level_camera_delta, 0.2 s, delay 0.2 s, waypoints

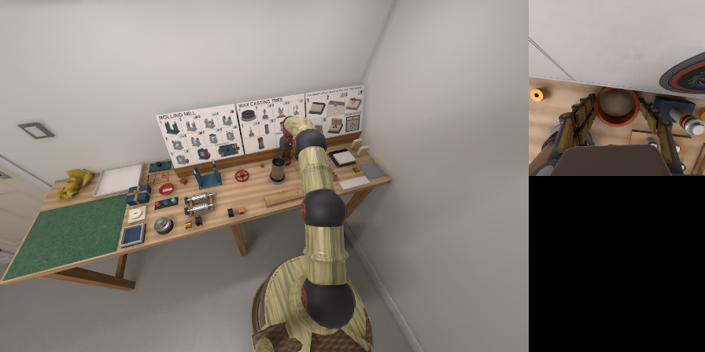R 143 860 823, 0 100 1, 90 0 44, 82. Camera 890, 0 79 62, 100 0 0

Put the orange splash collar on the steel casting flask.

R499492500499500500490
